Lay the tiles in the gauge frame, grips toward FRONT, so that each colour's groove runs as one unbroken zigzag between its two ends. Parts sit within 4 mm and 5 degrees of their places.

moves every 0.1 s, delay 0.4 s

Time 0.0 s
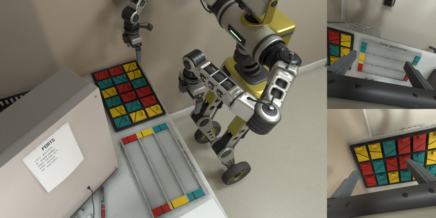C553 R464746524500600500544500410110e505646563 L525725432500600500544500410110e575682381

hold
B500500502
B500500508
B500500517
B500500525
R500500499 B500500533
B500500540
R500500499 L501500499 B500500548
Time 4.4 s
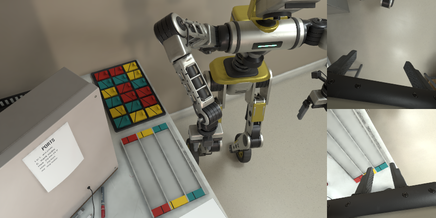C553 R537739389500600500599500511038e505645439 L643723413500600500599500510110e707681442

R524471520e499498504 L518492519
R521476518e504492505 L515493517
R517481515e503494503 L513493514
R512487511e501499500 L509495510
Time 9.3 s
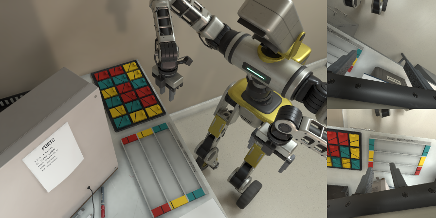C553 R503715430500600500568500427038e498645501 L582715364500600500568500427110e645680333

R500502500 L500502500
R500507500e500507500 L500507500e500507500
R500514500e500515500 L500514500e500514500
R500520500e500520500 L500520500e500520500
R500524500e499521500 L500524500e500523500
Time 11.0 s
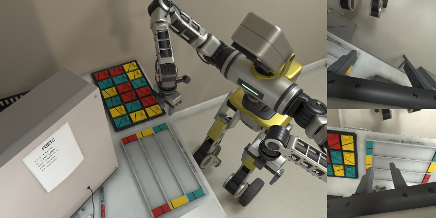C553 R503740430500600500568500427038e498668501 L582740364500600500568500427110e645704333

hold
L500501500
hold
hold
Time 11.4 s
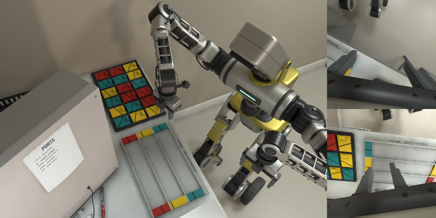C553 R503746430500600500568500427038e498676501 L582746364500600500568500427110e645711333

hold
R498500502
R494499504500501502500
R490497506501502503500e505496505
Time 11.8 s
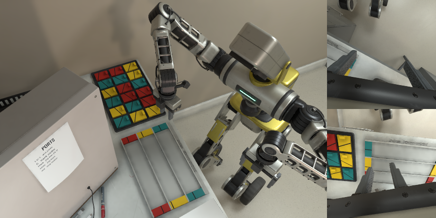C553 R503746430500600500568500427038e498676501 L582746364500600500568500427110e645711333

R488496509501502503500e507494507
R484494511501502504500e507494510
R481493515501503505500e508494512
R479492518502504506500e510494514
R477491521502505507500e512494516
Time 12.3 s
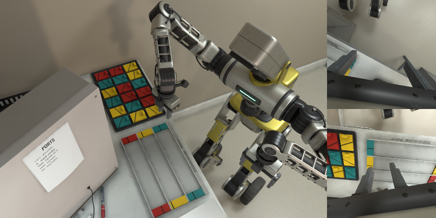C553 R501745432498600500567502426038e499675502 L582746364500600500568500427110e645711333

R475489525502505507500e514494518
R475488529502505507500e515495520
R475488532502506507500e516496522
R475488535502507506500e517498523
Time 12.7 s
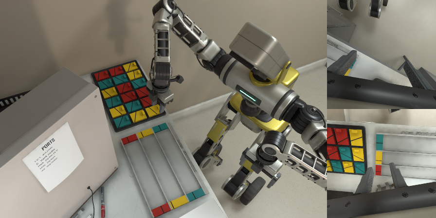C553 R493742438490600502564508423038e502673508 L582746364500600500568500427110e645711333

R477487538502507505500e518499524
R479488541502507505500e519501525
R481490544501508505500e519504526
R483493546501508504500e519507526
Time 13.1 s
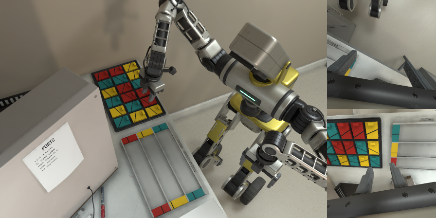C553 R482737451481598506556516418038e509671517 L582746364500600500568500427110e645711333

R487495546501507502500e519509525
R490498546501507501500e518512525
R493502546500507500500
R496506544500507499500
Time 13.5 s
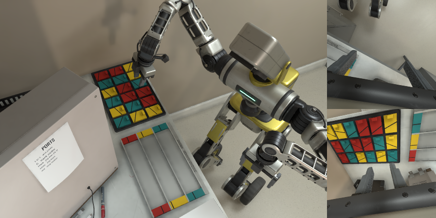C553 R472732469474596510545521413038e517672528 L582746364500600500568500427110e645711333

R498509541500506498500e515519522
R501513538499504497500e513523521
R502517535498503497500e512524520
R504518531498503496500e510524517
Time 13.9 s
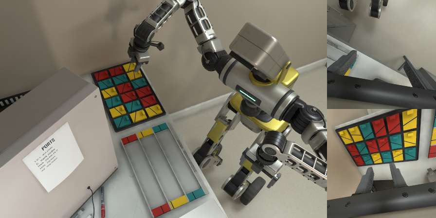C553 R468731489474596512535521409038e525678540 L582746364500600500568500427110e645711333

R505520526498502495500e508524514
R505522521498501495500e506525513
R506523517498500495500e504525511
R506523513498499495500e503524509
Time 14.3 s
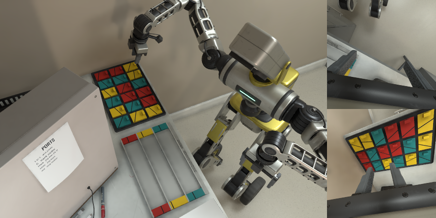C553 R468737506479597511530518406038e532687549 L582746364500600500568500427110e645711333

R506522510498498495500e502524507
R505521507498497495500e501522506
R505520504498497496500e500520504
R504519502498497496500e499518503
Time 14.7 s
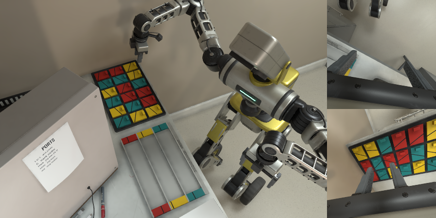C553 R470746516486599508529512405038e535698555 L582746364500600500568500427110e645711333

R504517501498497496500e498517502
R503514500498498497500e499515502
R503512499499498498500e499513501
R502510498499497498500e498510500
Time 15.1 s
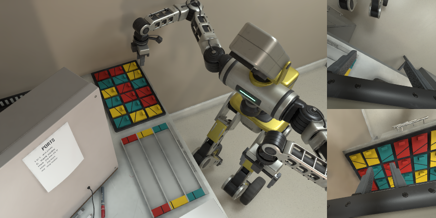C553 R472756519493600504534506406038e535708558 L582746364500600500568500427110e644711333

R502508498499498498500e498508500
R501506499499499499500e499506500
R501504499500499499500e499504500
hold
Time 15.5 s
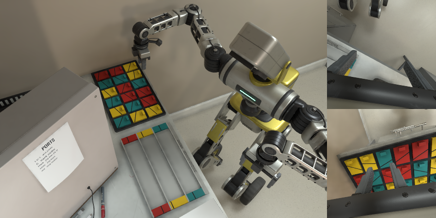C553 R474763519498600501537502407038e535715558 L582746364500600500568500427110e645711333

hold
hold
R500505500
R500510500
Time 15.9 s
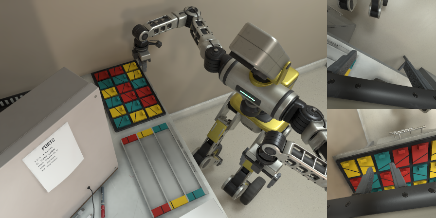C553 R474765518500600500540500408038e534718558 L582746364500600500568500427110e644711333

R500517500
R500522500
R500524501499500500500
R499523501
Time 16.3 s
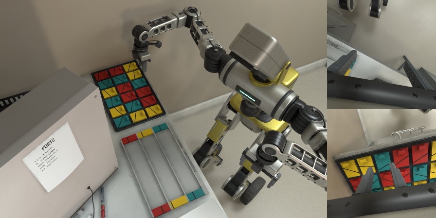C553 R474766518500600500540500408038e534718558 L582746364500600500568500427110e644711333

R499517500
R500510499
R501505500
hold
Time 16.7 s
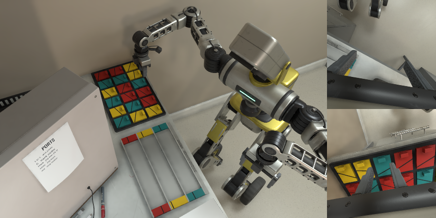C553 R474775519500600500540500408038e534717559 L582746364500600500568500427110e644711333

R500500500
hold
R500501500
R500506499
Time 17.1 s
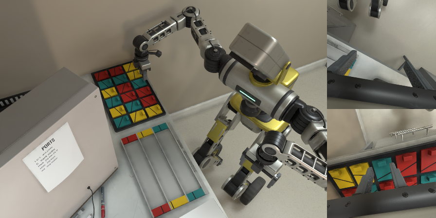C553 R474781518500600499540499408038e534717558 L582746364500600500568500427110e644711333

R500511499
R500514499e498504500
R500513500
R500511500
R501508500
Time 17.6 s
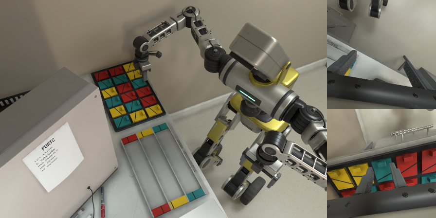C553 R474782518500600499540499408038e534717558 L582746364500600500568500427110e644711333

R500504500
R500501500
hold
R500500500500499500462
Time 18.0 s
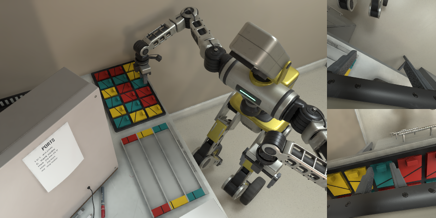C553 R474788518500600499540499408038e533718558 L582746364500600500568500427110e645711333

R500500500
hold
hold
hold
hold
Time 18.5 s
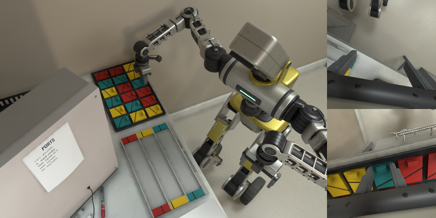C553 R474788518500600499540499409032e533718558 L582746364500600500568500427110e645711333

R500493499
R501486497
R505482490500501501500
R509481480
R513486467500500501500
R517493457e485503495
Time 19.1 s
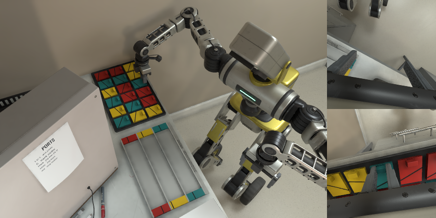C553 R474787518500600499541499409021e533718558 L582746364500600500568500427110e645711333

R518497452499500501500e478505491
R517499451e472505488
R515500450499500501500
R513500449499499501500
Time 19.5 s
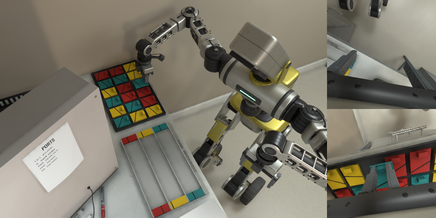C553 R478780509498600500540500408021e532717558 L582746364500600500568500427110e645711333

R511500449
R511500449499500501500
R513499450
R515499451498500501500
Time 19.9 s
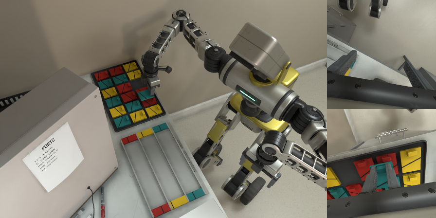C553 R486779488497600499540500408021e520719552 L582746364500600500568500427110e644711333

R519499452498500501500
R523500454499500501500e469502452
R526500456499500501500
R527499456499500501500
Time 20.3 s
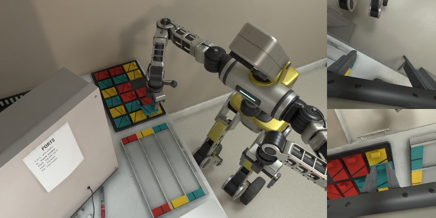C553 R491779465495600498541500409021e501721538 L582746364500600500568500427110e644711333

R527500456499500501500
R527500456
R525500455499500501500
R523499454e498499442
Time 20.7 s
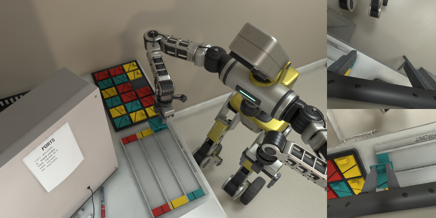C553 R500779445493600497541500409021e487723516 L582746364500600500568500427110e644711333

R522499454499500501500
R521500453499500502500
R521500452
R520500451499500501500
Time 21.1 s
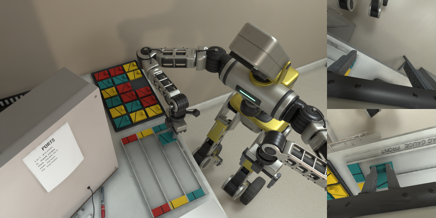C553 R512779425492600496541500409021e481725490 L582746364500600500568500427110e644711333

R520500451498500501500
R519500453
R516502460499499501500e521498465
R513503468e519498472
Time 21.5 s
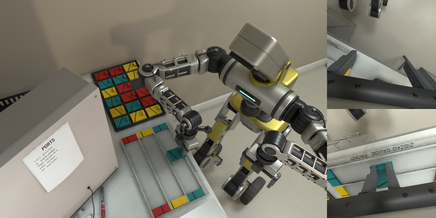C553 R522779404490599496540501408021e485725465 L582746364500600500568500427110e644711333

R509504478e513499482
R505505487499500500500e508502490
R502502494
hold
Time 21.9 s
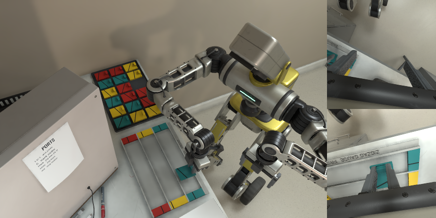C553 R530779384489599495540500409021e494725445 L582746364500600500568500427110e644711333

R500501500
hold
R500501500
R500508499500500501500
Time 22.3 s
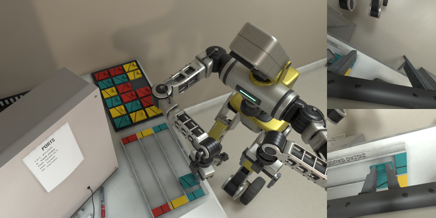C553 R533780377488599494541499409021e499725440 L582746364500600500568500427110e645711333

R501514498
R502513498
R503510498499501500500
R505506497
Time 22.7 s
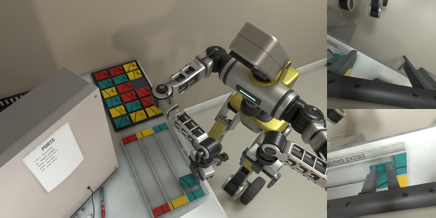C553 R533781377488599494541499409021e499725440 L582746364500600500568500427110e645711333

R507502496500500499500
R505501497502500496500
R504501499503500493500
R503502500503500491500
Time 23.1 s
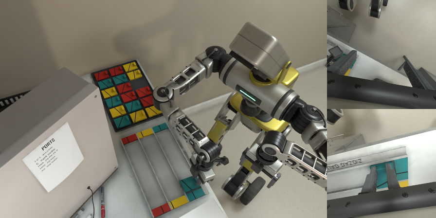C553 R534787376487599494540499408021e500728439 L582746364500600500568500427110e645711333

R502503500503500492500
R502503500502500495500
R502502500
hold
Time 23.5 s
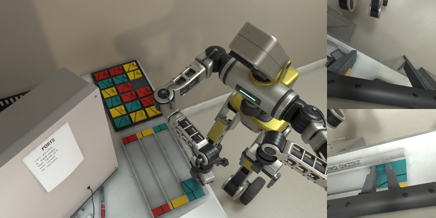C553 R535787375493600497540500408021e501729438 L582746364500600500568500427110e644711333

hold
R502501500500500499517
hold
hold
hold
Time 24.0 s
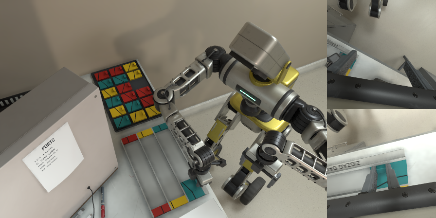C553 R534788375498600499540500408021e500731438 L582746364500600500568500427110e645711333

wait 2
R499493501
R498486502
R493480507
R486478515
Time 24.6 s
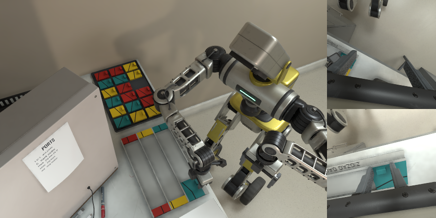C553 R535788375499600499540500408038e500731439 L582746364500600500568500427110e645711333

R475483526
R465491534e474493539
R462497538e475496544
R462500539e478498547
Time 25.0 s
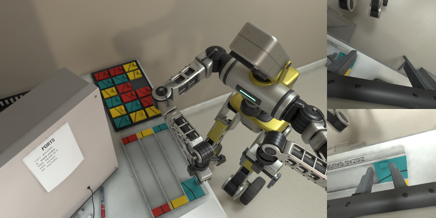C553 R533782377499600499540499408038e499729440 L582746364500600500568500427110e645711333

R462501539
R461500539
R462500539
R462501539
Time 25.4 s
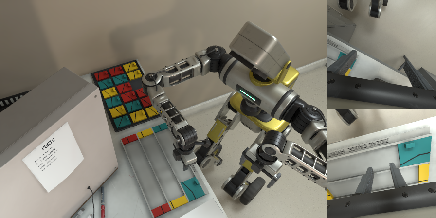C553 R518778392499600499540499408038e489726456 L582746364500600500568500427110e645711333

R462501540
R462500540
R463500540e503493543
R463500539
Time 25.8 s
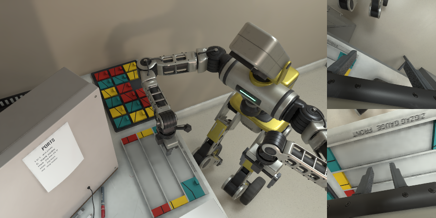C553 R501778410499600499540499408038e482726477 L582746364500600500568500427110e645711333

R462500539
R461500540
R462501540
R463502538501500500500
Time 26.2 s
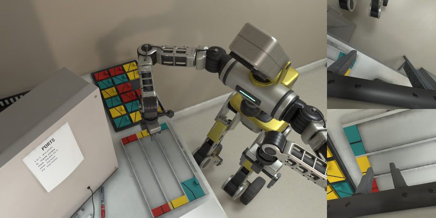C553 R484778428499600499540499408038e482725498 L582746364500600500568500427110e645711333

R469504533
R475505526
R483505518500500500500
R490505510
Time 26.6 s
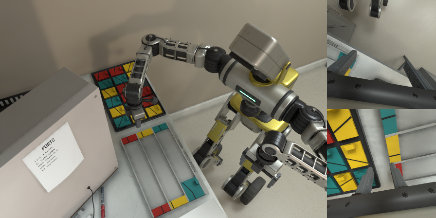C553 R467778445499600499540499408038e486724514 L582746364500600500568500427110e644711333

R495503504
R498501501
hold
hold
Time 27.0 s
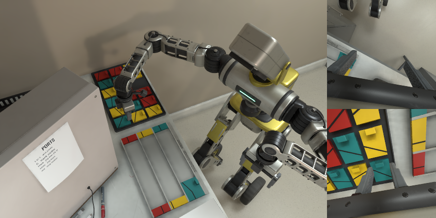C553 R458780455500600499540499409038e489724520 L582746364500600500568500427110e644711333

R501506500
R501511499
R500513499
R499513500
R500511500
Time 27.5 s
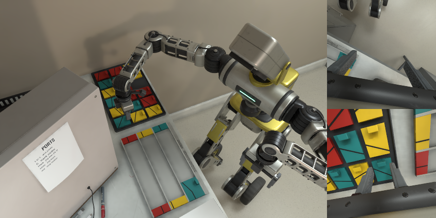C553 R457781456500600499540499408038e489724521 L582746364500600500568500427110e644711333

R500507500
R500503500e500497500
R500501500
hold
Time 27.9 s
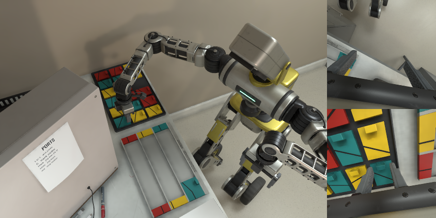C553 R457786456500600499540499408038e489726520 L582746364500600500568500427110e644711333

R500501500500500500462
hold
hold
hold
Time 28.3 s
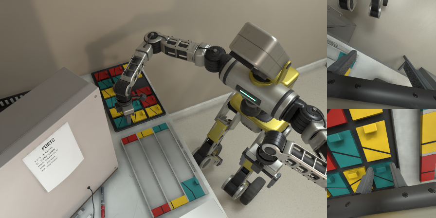C553 R457788456500600499540499408038e489725520 L582746364500600500568500427110e645711333

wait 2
R501493500
R502486499
R509482492
R517481484500500501500
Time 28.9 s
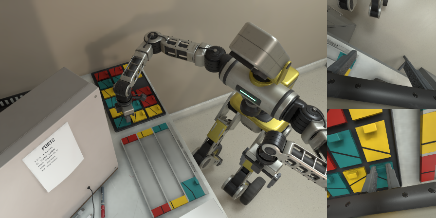C553 R457788456500600499540499408021e489725520 L582746364500600500568500427110e645711333

R526487475500500502500
R534494467499500502500
R539497463
R539499464499500501500e491500475
